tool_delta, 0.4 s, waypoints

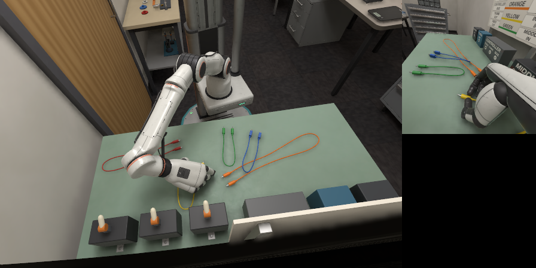R -67 746 334, 18 89 41, 92 0 -40, 0, tips 25 51 155, 26 80 157, 9 61 105, -14 57 94, -30 56 85. Base. Camera 748, -8 82 56, 100 9 0

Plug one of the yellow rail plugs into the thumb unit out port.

R500500500t501505498i501494497m500500497r500500497l500500498
